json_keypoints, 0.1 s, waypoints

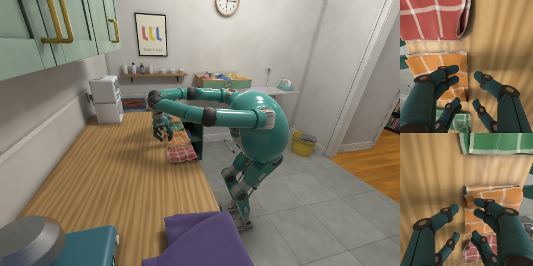R 614 -24 922, -17 7 -98, -98 -7 17, 27, tips 0 -23 145, 12 21 146, -12 21 147. L 615 60 922, -18 -7 -98, 98 -7 -18, 27, tips 0 23 145, 12 -21 147, -12 -21 147. Base. Camera 667 1023 1433, -24 -86 -44, -97 25 3
{"right": {"points": [634.7, -31.9, 1039.9, 637.4, -22.0, 918.0, 591.2, -25.3, 925.8], "thumb": [0.0, -22.6, 145.2], "index": [11.5, 21.4, 146.4], "middle": [-11.5, 21.3, 146.5]}, "left": {"points": [636.3, 69.3, 1039.3, 637.7, 58.9, 917.5, 591.6, 62.0, 925.7], "thumb": [0.0, 22.6, 145.5], "index": [11.5, -21.4, 146.5], "middle": [-11.5, -21.3, 146.5]}, "base": [0.0, 0.0, 0.000]}

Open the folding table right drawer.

{"right": {"points": [630.2, -31.3, 1051.0, 642.1, -21.0, 929.8, 595.2, -24.4, 934.0], "thumb": [0.0, -22.2, 145.4], "index": [11.5, 21.5, 146.7], "middle": [-11.5, 21.7, 146.7]}, "left": {"points": [632.0, 70.8, 1050.5, 642.5, 59.8, 929.2, 595.6, 62.9, 934.0], "thumb": [0.0, 22.5, 145.7], "index": [11.5, -21.7, 146.5], "middle": [-11.5, -21.4, 146.4]}, "base": [-0.1, 0.0, 0.000]}
